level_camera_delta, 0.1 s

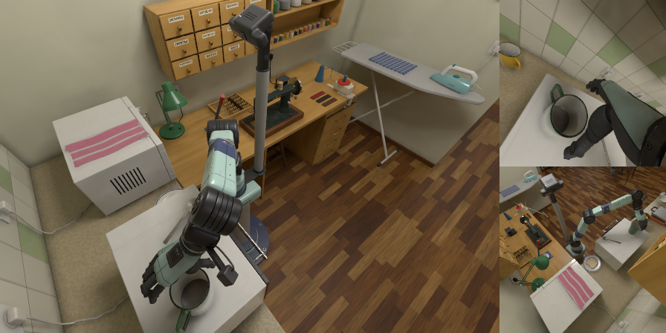R -154 581 141, 0 100 0, -87 0 -49, 96, tips 15 -25 116, 21 119 116, 4 119 118, -12 120 114, -28 116 93. Camera 711, 0 77 64, 100 0 0

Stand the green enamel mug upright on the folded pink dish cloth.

R511522488500500500500t500500500i500500500m500500501r500500500l501500501
